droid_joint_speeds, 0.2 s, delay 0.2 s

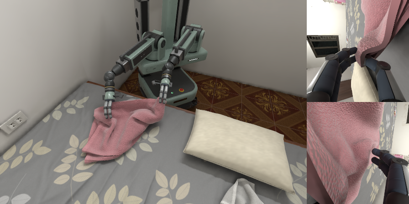R joints 62 80 29 51 -48 -61, 451 -616 50, 78 -23 -58, 51 -30 81, 64, tips 0 -40 146, 12 41 147, -12 41 147. L joints -52 83 46 -60 -21 64, 533 -321 140, 80 -52 -29, -24 16 -96, 0, tips 0 8 146, 12 -8 147, -12 -6 147. Torso joints 193. Camera 1068 -612 775, -63 28 -73, 39 92 1

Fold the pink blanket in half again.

[0.00, 0.00, 0.000, -0.01, 0.00, -0.05, 0.43, 0.000, -0.010, 0.000, 0.000, 0.000, 0.000, 0.000, 0.000, 0.000, 0.02, -0.05, 0.005, -0.04, -0.01, 0.07, 1.00, 0.000, 0.000, 0.000, 0.000, 0.000, 0.000, 0.000, 0.000, 0.000, 0.000]
